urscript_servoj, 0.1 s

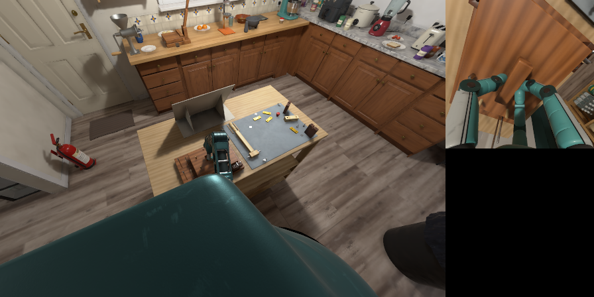R joints -72 24 85 13 -73 160, 209 476 103, 0 -2 -100, 4 -100 2, 14, tips 0 -33 152, 5 3 151, -6 3 145. Torso joints 807. Base. Head 64 56. Camera 62 66 829, 24 50 -83, 90 -44 0
servoj([-1.2595, 0.4214, 1.4799, 0.2322, -1.2662, 2.7909])
rq_move(232)
set_thumb([0.000, -0.033, 0.152])
set_index([0.005, 0.003, 0.151])
set_middle([-0.006, 0.003, 0.145])
set_torso([0.807])
set_base([0.000, 0.000, 0.0000])
set_head([1.1159, 0.9789])

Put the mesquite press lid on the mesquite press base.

servoj([-1.2581, 0.4121, 1.4790, 0.2367, -1.2494, 2.7864])
rq_move(227)
set_thumb([-0.001, 0.009, 0.128])
set_index([-0.011, -0.015, 0.137])
set_middle([0.016, -0.020, 0.117])
